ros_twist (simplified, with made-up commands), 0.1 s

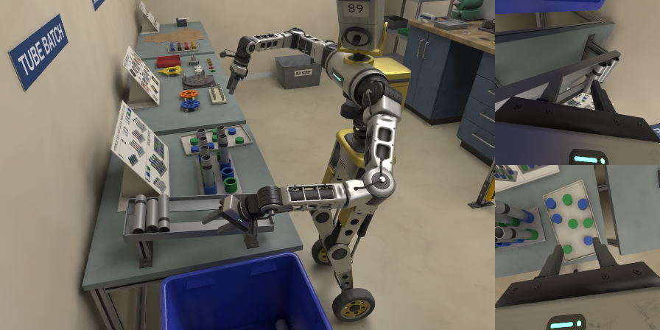R 473 -362 1067, 42 3 -91, 7 -100 0, 56. L 600 404 958, 74 -31 -60, 64 4 77, 53. Base. Camera 576 1165 1665, -9 -83 -55, -99 13 -4

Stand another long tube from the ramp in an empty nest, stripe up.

right_twist: {linear: {x: 0.000, y: 0.000, z: 0.000}, angular: {x: 0.00, y: 0.00, z: 0.00}}
right_gripper: {position: 0.056}
left_twist: {linear: {x: 0.041, y: -0.232, z: 0.037}, angular: {x: -0.11, y: 0.00, z: -0.10}}
left_gripper: {position: 0.053}
cmd_vel: {linear: {x: 0.000, y: 0.000}, angular: {z: 0.00}}
